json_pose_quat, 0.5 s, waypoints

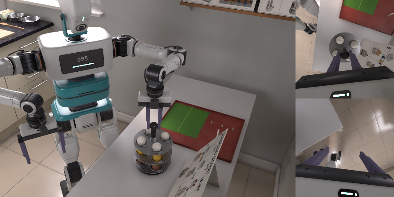R 409 -251 938, 0 0 -100, 1 -100 0, 128. L 508 192 1010, 0 1 -100, 47 88 0, 34. Base. Camera 1292 -236 1758, -74 37 -56, 44 90 2
{"right": {"position": [0.409, -0.251, 0.938], "rotation": [0.000, -1.000, -0.004, 0.001], "gripper": 0.128}, "left": {"position": [0.508, 0.192, 1.010], "rotation": [0.001, -0.241, -0.970, -0.002], "gripper": 0.034}, "base": [0.000, 0.000, 0.000]}

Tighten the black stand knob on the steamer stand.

{"right": {"position": [0.408, -0.251, 0.938]}, "left": {"position": [0.507, 0.191, 1.011], "rotation": [0.001, -0.242, -0.970, -0.002], "gripper": 0.047}}
